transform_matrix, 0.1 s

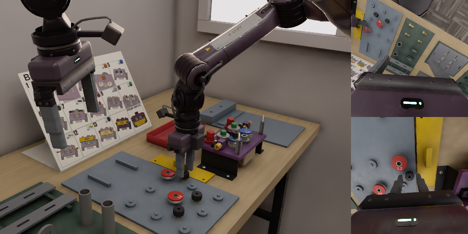R 540 -87 33, -1 0 -100, -1 -100 0, 36. L 523 287 304, -4 -14 -99, -36 92 -12, 110. Base. Camera 85 652 541, 51 -77 -38, -82 -57 3
right matrix: 1.000 -0.007 -0.005 0.540 -0.007 -1.000 0.001 -0.087 -0.005 -0.001 -1.000 0.033; gripper: 0.036
left matrix: -0.931 -0.362 -0.040 0.523 -0.354 0.925 -0.139 0.287 0.087 -0.115 -0.989 0.304; gripper: 0.110
base: 0.000 0.000 0.000

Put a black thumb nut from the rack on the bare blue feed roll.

right matrix: 1.000 -0.006 -0.004 0.540 -0.006 -1.000 0.001 -0.086 -0.004 -0.001 -1.000 0.026
left matrix: -0.931 -0.362 -0.041 0.523 -0.354 0.925 -0.139 0.287 0.088 -0.115 -0.989 0.304
